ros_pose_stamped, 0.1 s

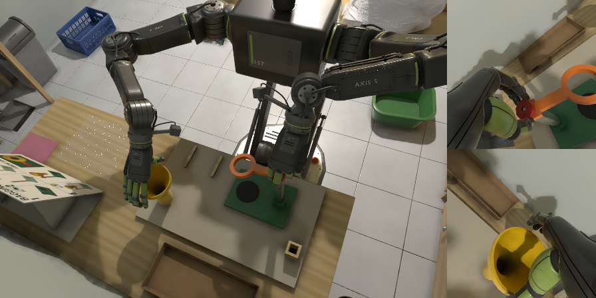R 565 -195 147, 1 1 -100, 98 19 1, 96, tips 15 -29 113, 21 122 113, 4 123 114, -13 123 111, -29 119 90. L 442 146 248, -1 0 -100, -100 1 1, 25, tips 15 -25 124, 24 -65 125, 6 -66 125, -10 -43 56, -22 -41 51. Base. Camera 777 244 947, -42 -31 -85, -42 90 -12
right_pose: {position: {x: 0.5654, y: -0.1949, z: 0.1472}, orientation: {x: 0.637, y: 0.771, z: 0.006, w: 0.001}}
right_gripper: {position: 0.0960}
right_thumb: {thumb_x: 0.0152, thumb_y: -0.0290, thumb_z: 0.1133}
right_index: {index_x: 0.0212, index_y: 0.1222, index_z: 0.1135}
right_middle: {middle_x: 0.0042, middle_y: 0.1228, middle_z: 0.1145}
right_ring: {ring_x: -0.0125, ring_y: 0.1233, ring_z: 0.1112}
right_little: {little_x: -0.0289, little_y: 0.1191, little_z: 0.0902}
left_pose: {position: {x: 0.4425, y: 0.1465, z: 0.2479}, orientation: {x: 0.702, y: -0.712, z: -0.003, w: 0.001}}
left_gripper: {position: 0.0253}
left_thumb: {thumb_x: 0.0151, thumb_y: -0.0250, thumb_z: 0.1244}
left_index: {index_x: 0.0236, index_y: -0.0650, index_z: 0.1254}
left_middle: {middle_x: 0.0061, middle_y: -0.0657, middle_z: 0.1250}
left_ring: {ring_x: -0.0102, ring_y: -0.0427, ring_z: 0.0562}
left_little: {little_x: -0.0217, little_y: -0.0414, little_z: 0.0509}
base: {forward: 0.0000, left: 0.0000, turn_left: 0.000}

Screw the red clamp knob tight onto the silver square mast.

right_pose: {position: {x: 0.5655, y: -0.1947, z: 0.1472}, orientation: {x: 0.637, y: 0.771, z: 0.006, w: 0.001}}
right_thumb: {thumb_x: 0.0150, thumb_y: -0.0293, thumb_z: 0.1134}
right_index: {index_x: 0.0211, index_y: 0.1220, index_z: 0.1132}
right_middle: {middle_x: 0.0042, middle_y: 0.1230, middle_z: 0.1144}
right_ring: {ring_x: -0.0126, ring_y: 0.1233, ring_z: 0.1113}
right_little: {little_x: -0.0289, little_y: 0.1195, little_z: 0.0906}
left_pose: {position: {x: 0.4425, y: 0.1461, z: 0.2470}, orientation: {x: 0.539, y: -0.842, z: 0.000, w: 0.000}}
left_gripper: {position: 0.0108}
left_thumb: {thumb_x: 0.0165, thumb_y: -0.0407, thumb_z: 0.1205}
left_index: {index_x: 0.0222, index_y: -0.0552, index_z: 0.1226}
left_middle: {middle_x: 0.0061, middle_y: -0.0611, middle_z: 0.1237}
left_ring: {ring_x: -0.0104, ring_y: -0.0430, ring_z: 0.0561}
left_little: {little_x: -0.0210, little_y: -0.0406, little_z: 0.0514}
